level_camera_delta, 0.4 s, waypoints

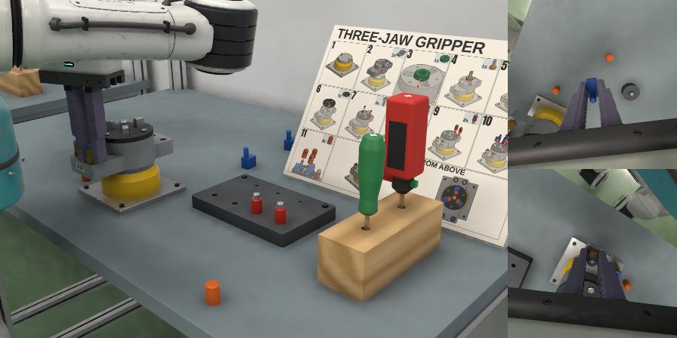R -273 312 876, 0 100 0, -92 0 40, 18. L -364 266 1120, 1 100 1, 10 -2 99, 17. Base. Camera 414, -1 37 93, 100 3 0

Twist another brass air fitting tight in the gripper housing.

R500500500500508500482 L500500500500500500483 B500500500
